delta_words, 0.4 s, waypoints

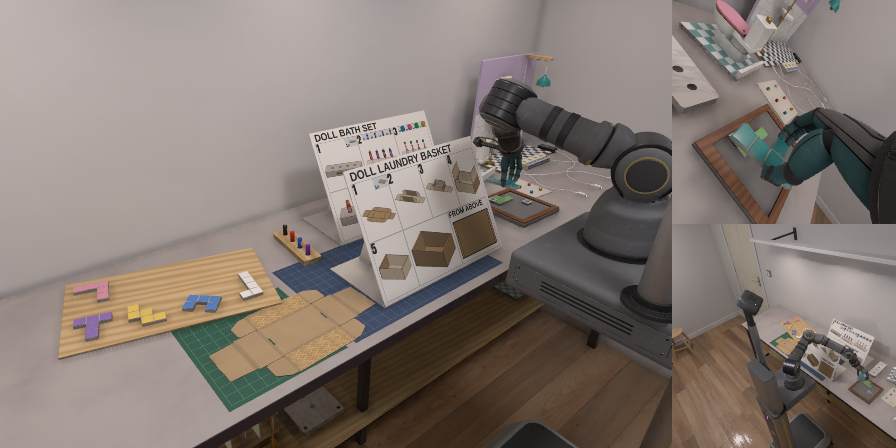R 507 533 1303, 1 100 -1, 67 0 74, 42, tips 13 11 104, 18 65 105, 3 66 105. Base. Camera 636, 1 46 89, 100 -1 0

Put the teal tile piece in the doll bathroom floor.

R right 1 down 55 near 1 tipaway 1 cw 10 close 15t500513498i500493499m500495499 B500500500
